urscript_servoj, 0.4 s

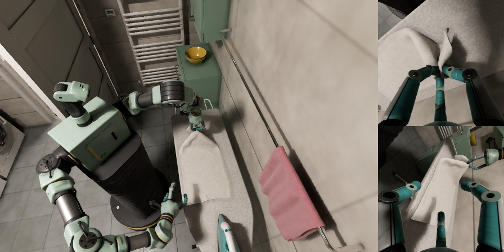R joints 91 20 -125 79 -15 61 102, 464 52 1002, -39 82 -43, 60 58 56, 90, tips 0 -53 147, 45 26 147, -46 27 147. L joints 128 4 131 124 60 43 20, 329 442 1017, 0 0 -100, -71 71 0, 5, tips 0 10 145, 6 -5 145, -11 -9 142. Torso joints 439. Camera 746 -144 2005, -38 47 -80, 81 58 -4
servoj([1.5952, 0.3467, -2.1798, 1.3706, -0.2646, 1.0579, 1.7746]) # right
rq_move(94) # right
set_thumb([0.000, -0.053, 0.147]) # right
set_index([0.045, 0.026, 0.147]) # right
set_middle([-0.046, 0.027, 0.147]) # right
servoj([2.2383, 0.0714, 2.2875, 2.1728, 1.0501, 0.7424, 0.3441]) # left
rq_move(246) # left
set_thumb([0.000, 0.010, 0.145]) # left
set_index([0.006, -0.005, 0.145]) # left
set_middle([-0.011, -0.009, 0.142]) # left
set_torso([0.439])

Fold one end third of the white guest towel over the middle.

servoj([1.5949, 0.3473, -2.1797, 1.3767, -0.2630, 1.0512, 1.7763]) # right
rq_move(93) # right
set_index([0.046, 0.027, 0.147]) # right
servoj([2.2345, 0.0693, 2.2861, 2.1696, 1.0476, 0.7480, 0.3547]) # left
rq_move(227) # left
set_thumb([0.000, -0.013, 0.130]) # left
set_index([-0.022, 0.013, 0.120]) # left
set_middle([0.008, 0.005, 0.128]) # left
